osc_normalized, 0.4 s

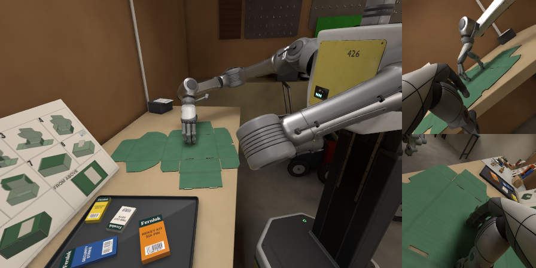R 553 -275 868, 1 2 -100, 21 98 2, 72, tips 11 7 134, 25 95 136, 6 96 136, -11 95 131. L 346 -137 877, 45 -25 -86, -75 41 -51, 15, tips 16 -29 123, 18 -73 123, 6 -47 80, -11 -43 72. Camera 636 527 1263, -14 -89 -43, -98 17 -4

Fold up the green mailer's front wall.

[-0.054, 0.005, -0.006, 0.004, -0.003, 0.020, -0.32, 0.000, 0.000, 0.000, 0.000, 0.000, 0.000, 0.000, 0.000, 0.000, 0.000, 0.000, 0.000, 0.002, -0.002, -0.001, 0.000, 0.000, 0.000, 0.72, 0.000, 0.000, 0.000, 0.000, 0.000, 0.000, 0.000, 0.000, 0.000, 0.000, 0.000, 0.000]
